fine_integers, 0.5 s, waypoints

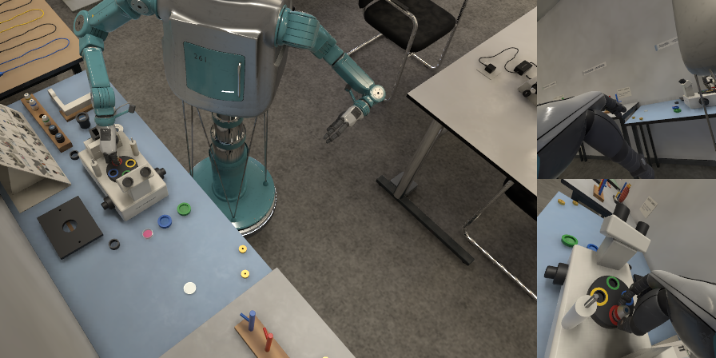R 361 -288 113, -1 1 -100, 96 28 0, 7, tips 6 31 124, 23 60 126, 7 45 69. L 45 399 150, 46 -58 -67, -83 -1 -55, 96, tips 15 12 123, 21 -106 124, 4 -106 125. Base. Camera 1150 403 1471, -54 -10 -84, -27 96 6
36147,-28822,11301,-18780,-25059,-49,672,620,3063,12426,2320,5983,12604,686,4486,6940,4532,39947,15010,18284,-21924,12582,9600,1516,1198,12310,2118,-10567,12424,411,-10621,12529,0,0,0

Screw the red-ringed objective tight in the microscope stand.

36118,-28849,11293,-18788,-25055,-25,878,1551,2747,12434,1557,6301,12568,686,4480,6857,4521,39943,15014,18284,-21925,12583,9600,1513,1197,12310,2123,-10566,12424,411,-10620,12530,-27,-4,-4
